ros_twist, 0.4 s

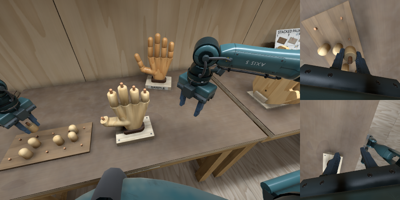R 399 -240 201, 0 0 -100, -91 -42 0, 56. L 544 385 90, 0 -2 -100, 84 -55 1, 31. Base. Camera 109 -20 556, 70 -17 -69, -24 -97 0

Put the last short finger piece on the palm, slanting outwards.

right_twist: {linear: {x: 0.000, y: 0.000, z: 0.000}, angular: {x: 0.00, y: 0.00, z: 0.00}}
right_gripper: {position: 0.056}
left_twist: {linear: {x: -0.046, y: -0.203, z: 0.090}, angular: {x: -0.26, y: 0.09, z: 0.42}}
left_gripper: {position: 0.000}
cmd_vel: {linear: {x: 0.000, y: 0.000}, angular: {z: 0.000}}
